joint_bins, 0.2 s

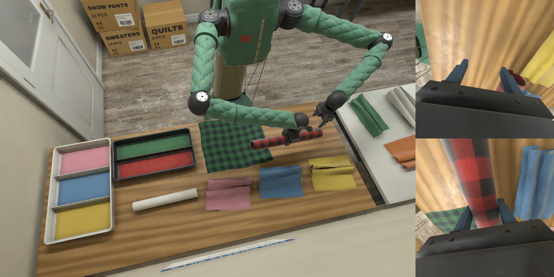R joints 91 20 -101 98 -91 80 -12, 743 78 140, 1 0 -100, 100 1 1, 53. L joints 81 62 -87 119 83 -88 148, 663 308 151, 0 1 -100, 100 1 0, 72. Torso joints 688. Base. Camera 1173 -480 1272, -42 9 -90, 20 98 1

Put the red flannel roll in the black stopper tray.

128 128 128 128 128 128 128 111 128 128 128 128 128 128 128 166 128 127 120 128
